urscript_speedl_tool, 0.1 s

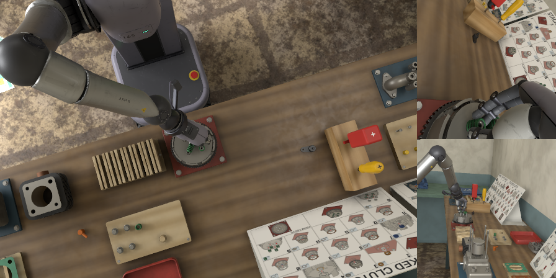R -27 1016 127, 0 100 0, 89 0 -46, 9, tips 12 26 104, 20 47 105, 5 50 106, -8 35 48. Base. Camera 1122, 0 99 11, 100 0 0

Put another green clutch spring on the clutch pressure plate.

speedl(in_tool([0.000, 0.000, 0.000, 0.00, 0.00, 0.00]), a=5)
rq_move(255)
set_thumb([-0.004, -0.035, 0.010])
set_index([0.004, 0.018, 0.009])
set_middle([-0.005, 0.010, 0.004])
set_ring([0.000, 0.000, 0.000])
set_base([0.000, 0.000, 0.00])
